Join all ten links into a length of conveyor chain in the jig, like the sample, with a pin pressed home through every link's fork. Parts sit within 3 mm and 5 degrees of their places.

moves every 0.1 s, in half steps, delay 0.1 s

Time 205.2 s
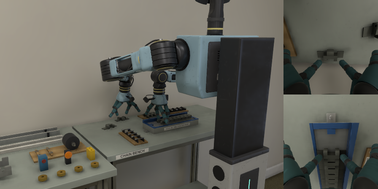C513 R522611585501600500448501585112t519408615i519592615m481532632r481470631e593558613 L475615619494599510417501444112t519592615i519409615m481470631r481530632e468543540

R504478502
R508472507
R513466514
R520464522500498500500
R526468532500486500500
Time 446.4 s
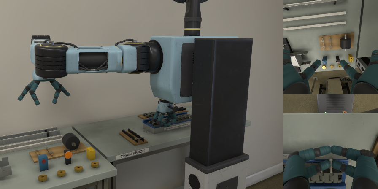C513 R528617567499600501415500447000t519493608i519507609m481509609r481492609e593551607 L403570515500600500590500543112t519592615i519408615m481468631r481531632e435524446

R501508503500500500500
hold
hold
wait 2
R500498500498500499500
R500498500495500497500
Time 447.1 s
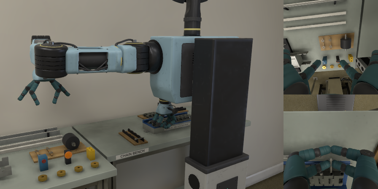C513 R528619568499600501415500447000t519493608i519507609m481509609r481492609e593552607 L403570515500600500590500543112t519592615i519408615m481468631r481531632e435524446

R498498504
R497498505496500498500
R496498507
R498500508
R499500506
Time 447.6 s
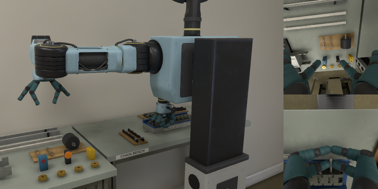C513 R527618569501600498415500447000t519493608i519507609m481509609r481492609e592552607 L403570515500600500590500543112t519592615i519408615m481468631r481531632e435524446

R499500506
R497500505
R499500506
R498500508
R498498508
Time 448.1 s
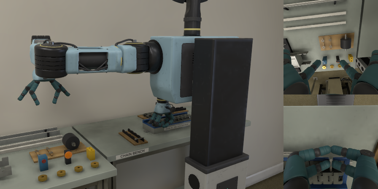C513 R526618570501600498415500447000t519493608i519507609m481509609r481492609e592552607 L403570515500600500590500543112t519592615i519408615m481468631r481531632e435524446

R498498508
R499498506
R500500504
hold
hold
